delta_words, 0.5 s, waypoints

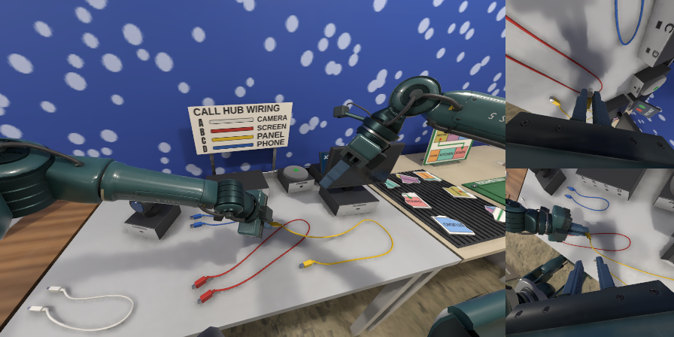R 177 235 323, -48 88 5, 54 25 80, 24. L 46 405 341, 45 81 37, 18 -49 85, 11. Base. Camera 504, 0 53 85, 100 0 0

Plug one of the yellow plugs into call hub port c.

R left 71 down 28 away 2 tipnear 3 cw 16 tipleft 12 L left 41 up 16 away 15 tipaway 14 cw 15 tipright 4 close 11
